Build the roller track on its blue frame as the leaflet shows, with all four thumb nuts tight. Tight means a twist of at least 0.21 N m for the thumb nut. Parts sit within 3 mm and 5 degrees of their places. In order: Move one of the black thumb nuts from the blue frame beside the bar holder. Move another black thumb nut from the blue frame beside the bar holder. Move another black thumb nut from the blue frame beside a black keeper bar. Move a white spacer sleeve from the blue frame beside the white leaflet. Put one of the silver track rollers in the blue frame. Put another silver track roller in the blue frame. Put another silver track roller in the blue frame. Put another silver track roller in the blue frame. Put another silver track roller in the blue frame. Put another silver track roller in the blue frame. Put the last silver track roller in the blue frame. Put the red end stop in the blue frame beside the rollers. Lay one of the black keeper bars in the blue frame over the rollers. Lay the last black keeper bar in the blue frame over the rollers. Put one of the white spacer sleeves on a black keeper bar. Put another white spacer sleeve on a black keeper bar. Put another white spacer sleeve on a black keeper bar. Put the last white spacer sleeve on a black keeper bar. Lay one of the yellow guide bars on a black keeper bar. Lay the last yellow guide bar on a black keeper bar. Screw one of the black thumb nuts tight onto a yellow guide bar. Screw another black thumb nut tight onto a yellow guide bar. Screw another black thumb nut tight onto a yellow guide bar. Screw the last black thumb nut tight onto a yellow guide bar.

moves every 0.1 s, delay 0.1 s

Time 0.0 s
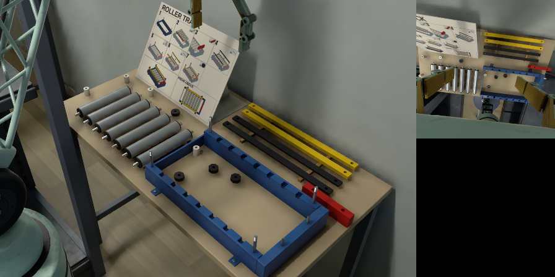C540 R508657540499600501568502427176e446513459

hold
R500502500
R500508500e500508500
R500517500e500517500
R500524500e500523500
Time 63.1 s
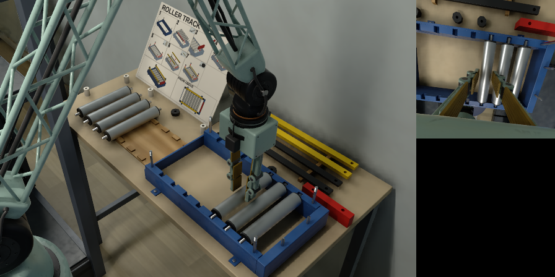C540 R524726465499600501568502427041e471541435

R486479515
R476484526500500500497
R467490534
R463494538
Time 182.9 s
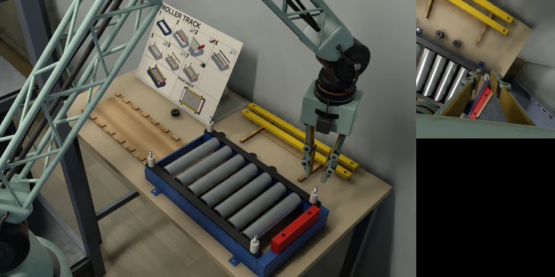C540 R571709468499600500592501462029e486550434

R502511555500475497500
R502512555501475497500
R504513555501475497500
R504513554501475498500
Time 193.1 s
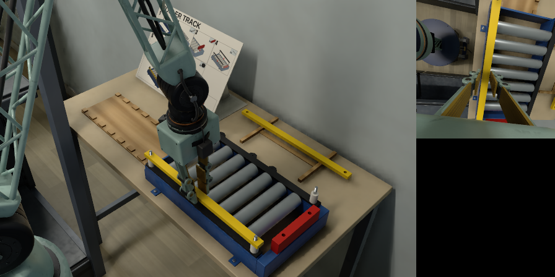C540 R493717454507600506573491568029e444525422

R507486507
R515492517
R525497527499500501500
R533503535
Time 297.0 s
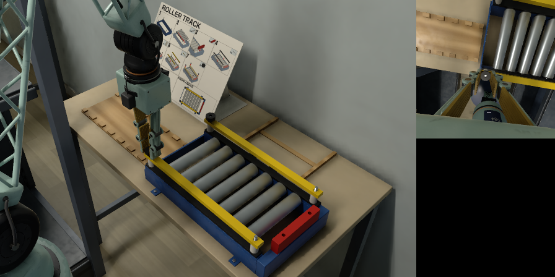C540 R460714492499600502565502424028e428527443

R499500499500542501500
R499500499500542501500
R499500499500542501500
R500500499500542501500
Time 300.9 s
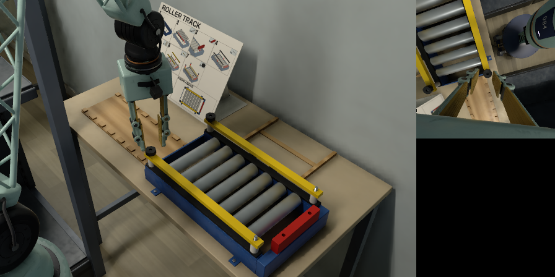C540 R465706493502600502408503461043e426525437

R545496515499468500500
R548498515500465500500
R550500514500465499500
R549501514500465498500
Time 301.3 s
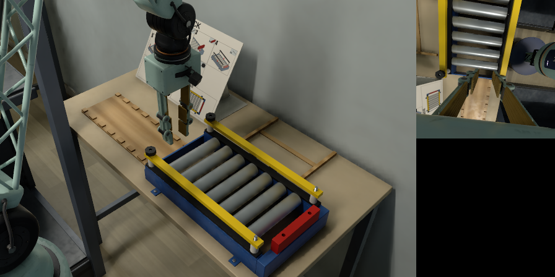C540 R481705498500600501431501428043e435528441

R549502515500465498500
R549503515500465498500
R548502516501465498500
R548504516501465498500
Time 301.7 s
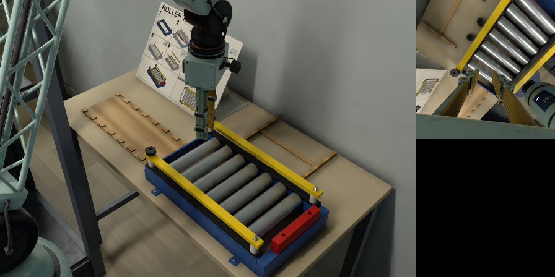C540 R501705504498600501475501403044e447534447

R547507515501465498500
R547511514501466498500
R544515513501467497500
R539522512501471497500
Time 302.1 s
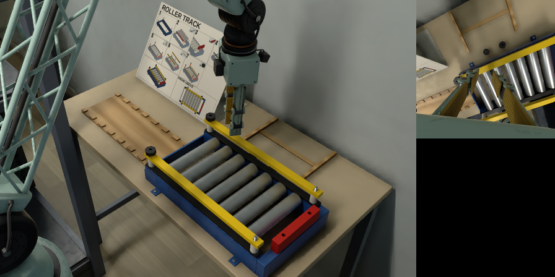C540 R521707510497600501526502403043e460541453

R531530510501477498500
R519537506501487498500
R509541503501495498500
R501539501501499497500
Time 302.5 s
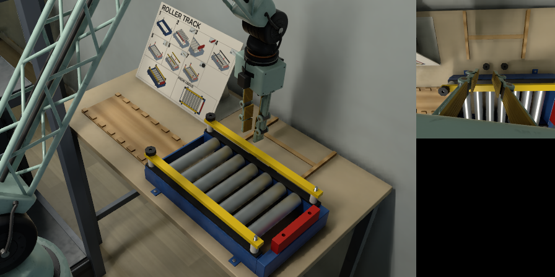C540 R534721514496600501557502418043e474554461

R500534501
R499524500
R500515500
R500506499
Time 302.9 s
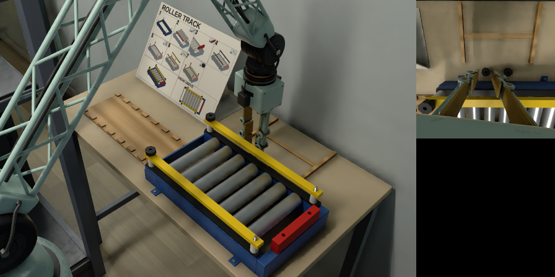C540 R535733515498600501558502418043e477558465

R500502500
hold
hold
hold
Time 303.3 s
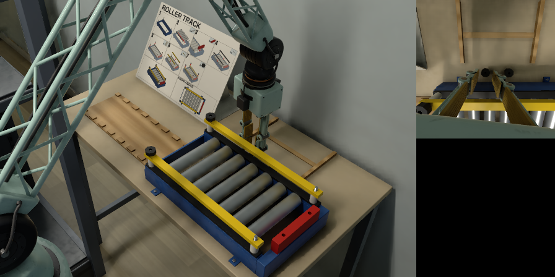C540 R535735514499600501557502418043e478558465

R500504499500501500500
R500509499500502500500
R500514500500502500500
R500514501
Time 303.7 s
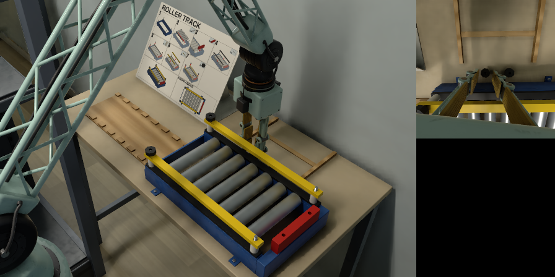C540 R535738514499600501556502417043e479560466

R500511500
R500508500
R500504500
hold
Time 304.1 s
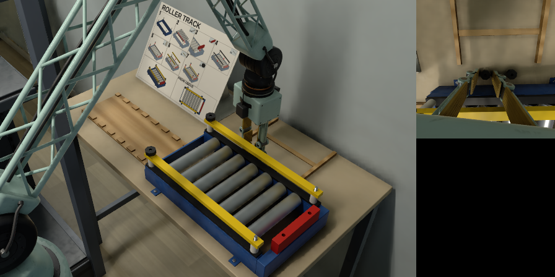C540 R535741514499600501555502417043e481562467

hold
R500500500500500500479
R500500500
hold
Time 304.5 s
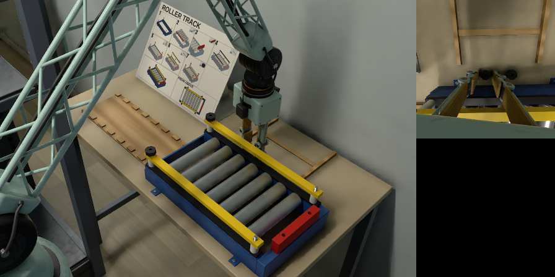C540 R535742514499600501555502417032e481562468

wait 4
R500500500500500500490
hold
hold
hold
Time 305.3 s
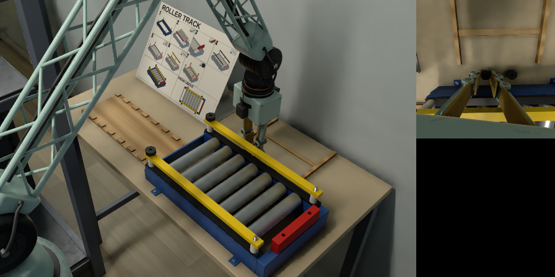C540 R535742514499600501555502417029e481562468

hold
hold
R500492500
R500483500
R501468498500498500500
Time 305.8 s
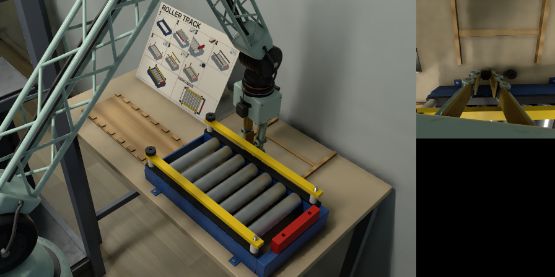C540 R535738514499600501555502417028e479560466

R503459495500496500500
R507451490500490501500
R511453485499484501500
R514460478499477501500
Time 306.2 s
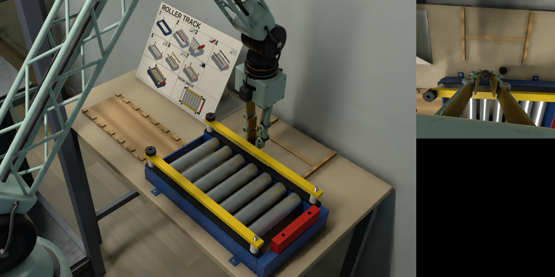C540 R537722511500600502564502423028e474553460

R516468472499472501500
R519477468499468500500
R520484467499466500500
R521490466499465500500
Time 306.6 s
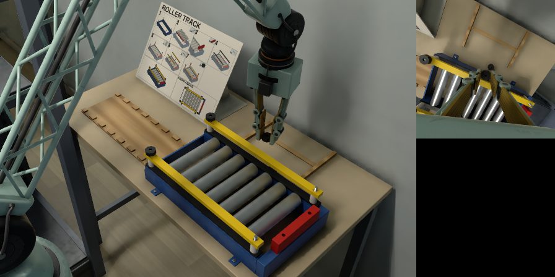C540 R544709498498600502592502462028e472545447

R523494464499464500500
R522497464498465499500
R522497464498464499500
R521498465499464499500
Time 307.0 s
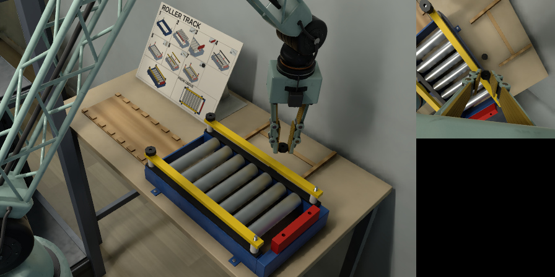C540 R553707483498600500599502513028e476545438

R522499465499464499500
R522500465499464499500
R521499466499465499500
R519500467499466499500
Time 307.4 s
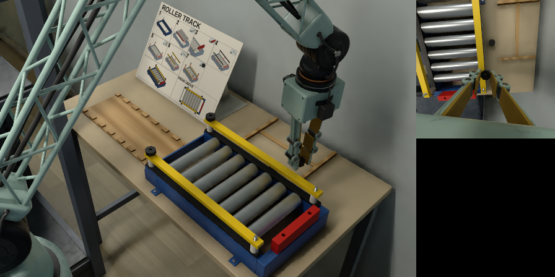C540 R562706468498600500579502561028e481545431

R518500470499468499500
R515502475499474499500
R512504481499480499500
R507507488499488499500
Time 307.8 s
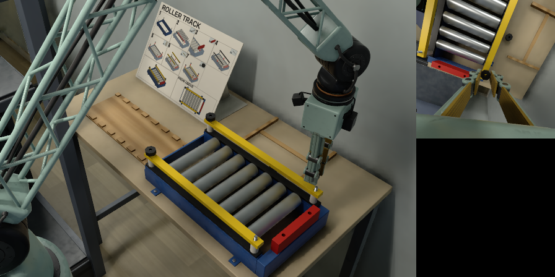C540 R568707458499600499552501585028e484546426

R503507494499494499500
R501505498
hold
R500500501
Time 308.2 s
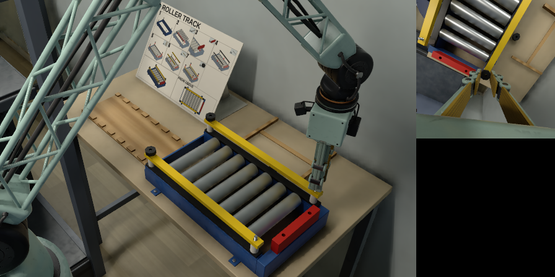C540 R570709456500600499545501590028e486547425

hold
hold
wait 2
R501503500
R501506500
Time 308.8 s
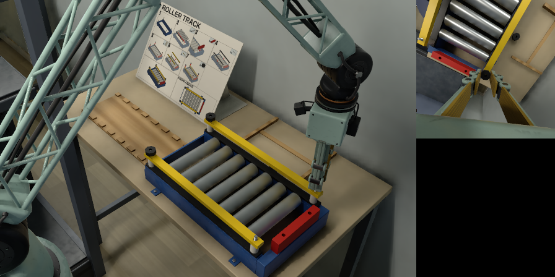C540 R570710456500600498545501589028e486547426

R501506500
R500503500
R500504500
R500507500
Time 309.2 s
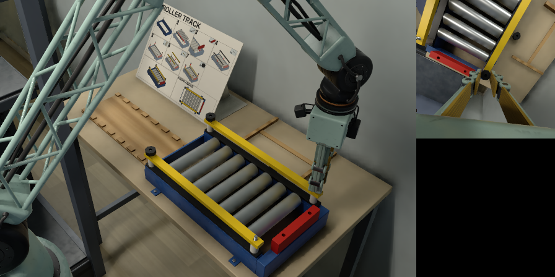C540 R570711456500600499545501589028e487548426

R500506500
hold
hold
R499502500500506501500
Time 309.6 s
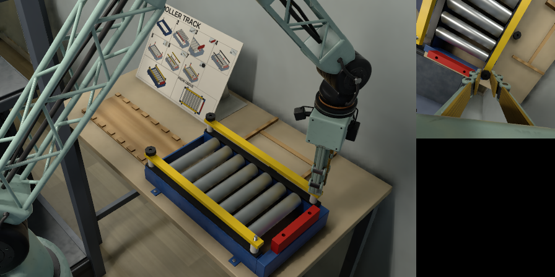C540 R570713456500600499545501589028e488549426

R499503500500513501500
R499504500500526500500
R500504500500536500500
R500504500500542501500
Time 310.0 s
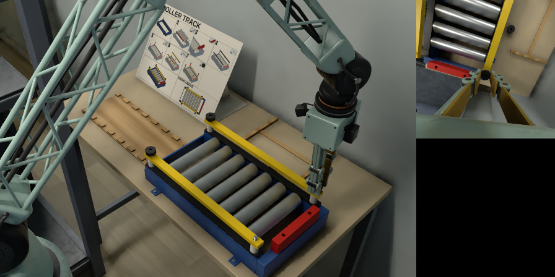C540 R570713456500600498567501575028e488549426

R500504501500543500500
R500504501500543500500
R500504501501543500500
R500504501501543500500
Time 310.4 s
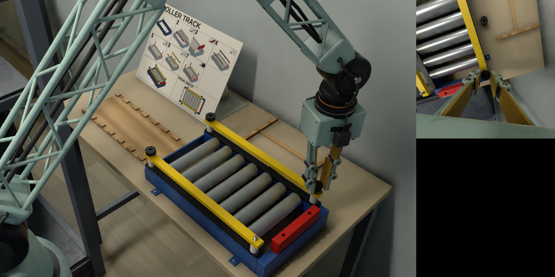C540 R570713456499600499597502522028e488549426

R500504501500543500500
R501504501501543500500
R501504501501543500500
R501504501501543500500
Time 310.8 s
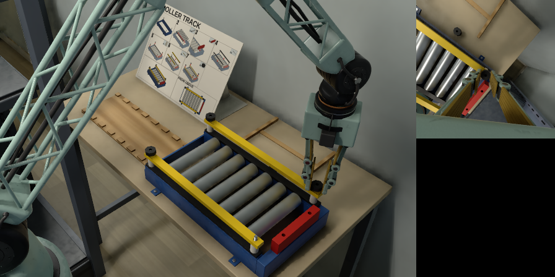C540 R570713456498600500592502462028e488549426

R501504501500543500500
R501504501500543500500
R501504501500543500500
R501504500501543500500
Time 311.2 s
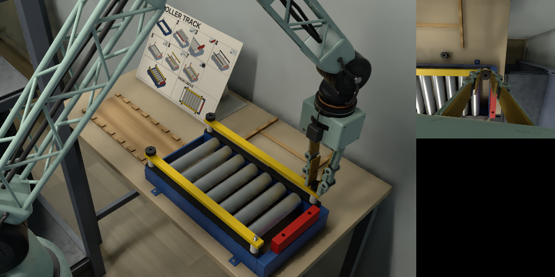C540 R570713456499600501546501411028e488549427

R501504500501543499500
R502504500500543499500
R502504500500543500500
R501504500500543500500
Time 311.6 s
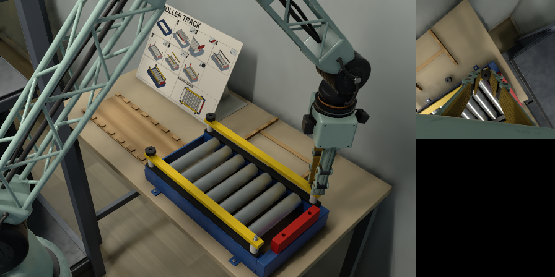C540 R570713457500600501493501400028e488549427

R501504500500543500500
R501504500500543500500
R501504499500543500500
R501504499500543500500
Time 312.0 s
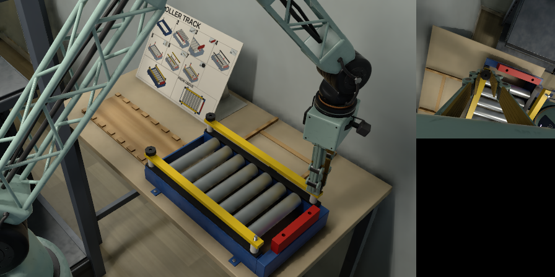C540 R570713457501600501436502423028e488549427

R501504499500543500500
R501504499500543499500
R501504499500543500500
R501504499500543500500
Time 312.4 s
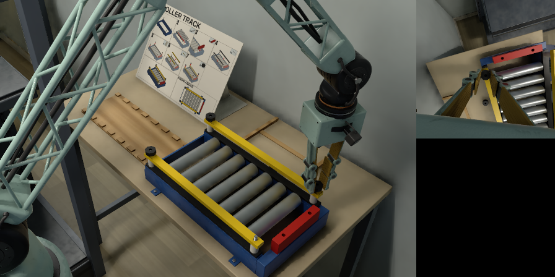C540 R570713457502600501403502474028e488549427

R500504499500543499500
R500504498500543500500
R500504498500543500500
R500504498500542500500
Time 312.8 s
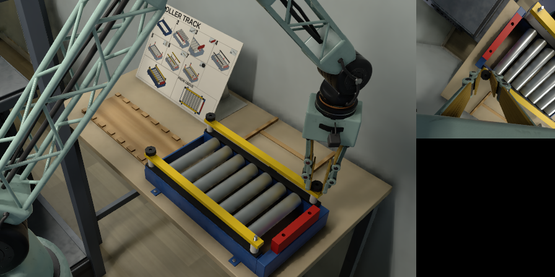C540 R570713456502600500409502542028e488549426

R500504498500543500514
R500504498499534500509
R500504499499520500500
R500502500500508500500
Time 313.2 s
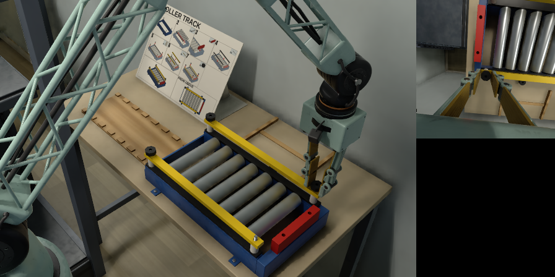C540 R570714456501600499437502578040e488549426

hold
hold
R500500500500500500500
R500500500
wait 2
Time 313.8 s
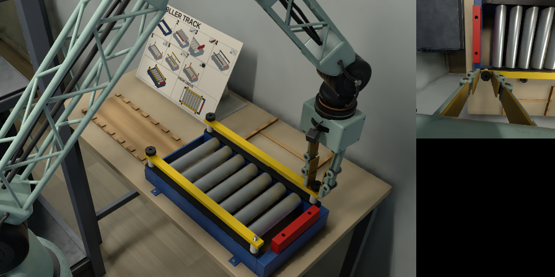C540 R570714456501600499440502580038e488549427

R500500500500483500500
R500500500500466500500
R500500500500458500500
R500500500500458500500
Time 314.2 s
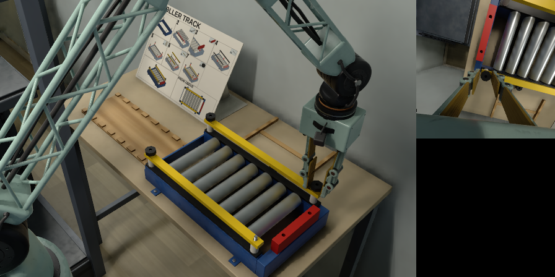C540 R570714456502600499418502558038e488549427

R500500500500458500500
R500500500500458500500
R500500500500458500500
R500500500500458500500
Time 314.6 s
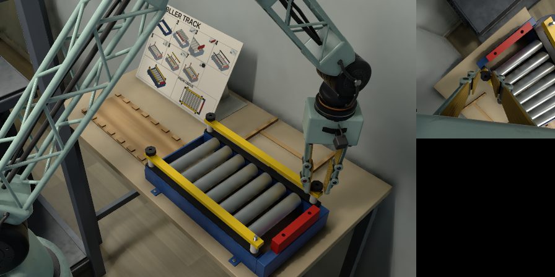C540 R570714456502600500400502492038e488549427

R501500500500458500500
R501500500500458500500
R500500500500458500500
R499500500500458500500
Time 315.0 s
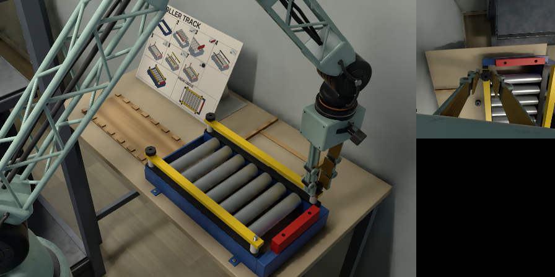C540 R570714456501600501419502442038e488549427

R500500500500458500500
R500500500500458500500
R500500500500459500500
R500500500500459500500
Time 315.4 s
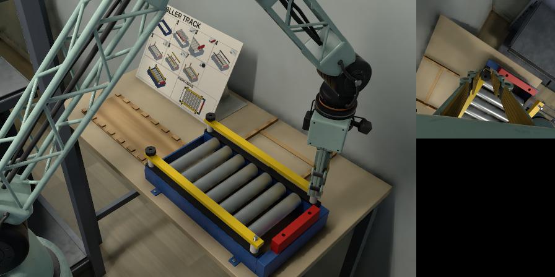C540 R570714456500600502468502405038e488549426

R500500500500458500500
R500500500500458500500
R500500500500458500500
R500500500500458500500
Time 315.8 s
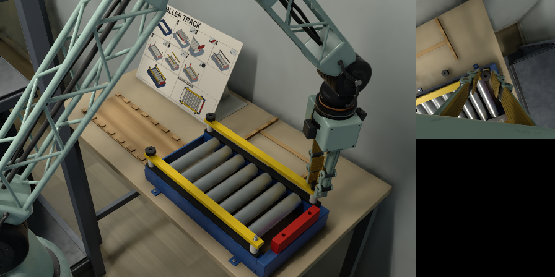C540 R570714457499600502536502407038e488549426

R500500500500458500500
R500500500500458500500
R500500500500458500500
R500500500500458500500
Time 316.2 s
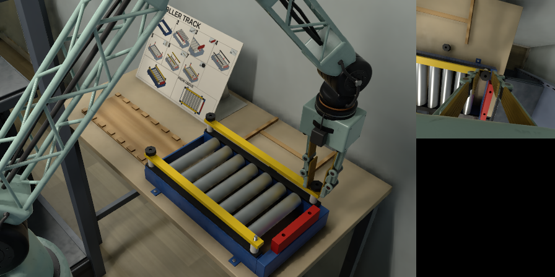C540 R570714456498600501579502438038e488549426

R500500500500458499500
R500500500500458499500
R500500500500458500500
R500500500500458500500
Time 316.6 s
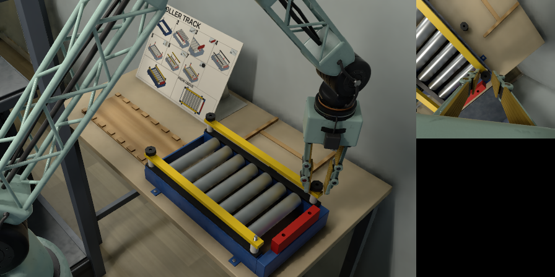C540 R570714456499600500600501496038e488549426

R500500500500459500500
R500499500500458500500
R500500500500458500500
R500500500500458500500
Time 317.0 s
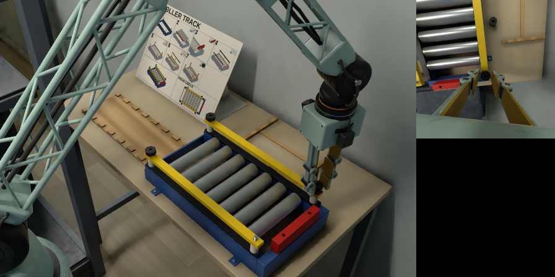C540 R570714456499600499584502554038e488549426

R500500500500458500500
R500500500500458500500
R500500500500458500500
R500500500500459500488
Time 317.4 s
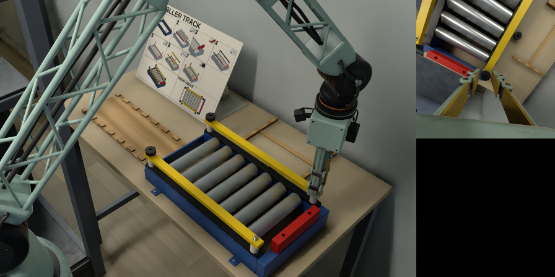C540 R570714456499600498530502595038e488549426

R500500500500467500500
R500500500500481500500
R500500500500492500500
hold
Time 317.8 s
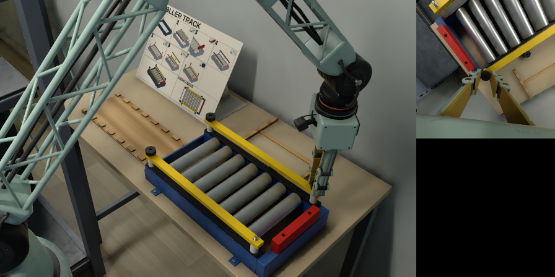C540 R570714456500600498497502600029e488549427

hold
R500500500500500500496
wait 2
R500500500500517500500
R500500500500535500500
R500500500500543500500
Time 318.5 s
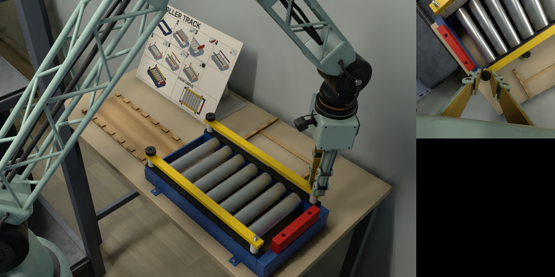C540 R570714456500600498505502600029e488549427

R500500499500542500500
R500500499500542500500
R500500500500542500500
R500500500500542500500
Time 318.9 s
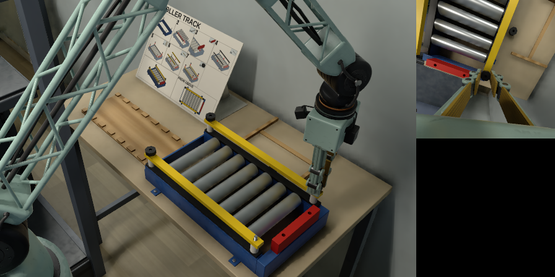C540 R570714456499600499563502578029e488549426

R500499500500541500500
R501499500500542500500
R501499500500542500500
R501499500500542500500
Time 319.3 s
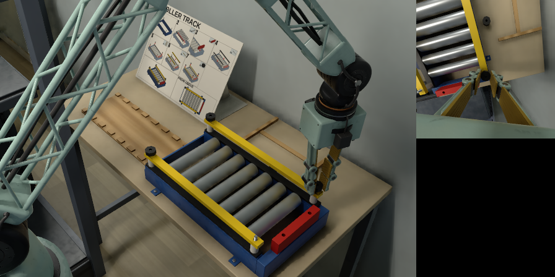C540 R570714456498600500596502527029e488549426

R501499500500542500500
R501499500500542500500
R501499500500542500500
R501499500500542500500
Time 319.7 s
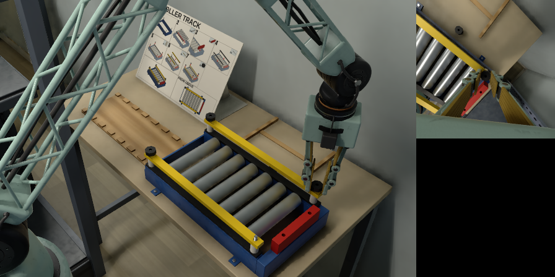C540 R570714457498600501594502466029e488549426

R501499499500542500500
R501499499500542500500
R501500499500542500500
R500500500500542500500
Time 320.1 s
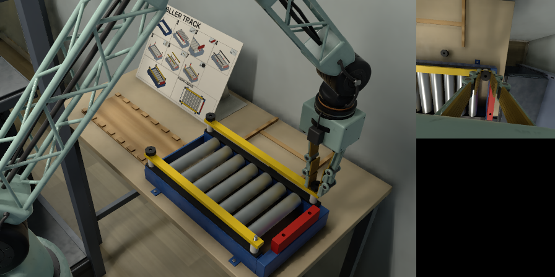C540 R570714457499600501558502418029e488549427

R500499500500542500500
R500499500500542500500
R500499499500543500500
R500499499500542500500
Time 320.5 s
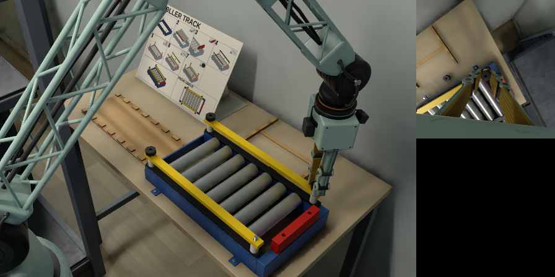C540 R570714457500600502499502400029e488549427

R500499499500542500500
R500499499500542500500
R500500499500542500500
R500500499500542500500
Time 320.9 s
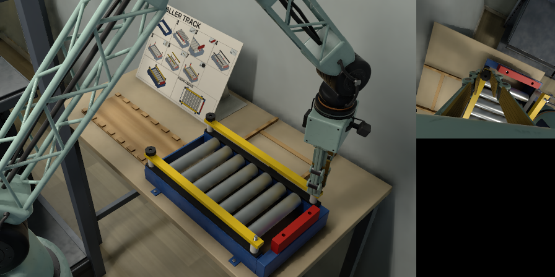C540 R570714456501600501435502424029e488549427

R500500499500542500500
R500500499500543500500
R500500499500543500500
R500500499500542500500
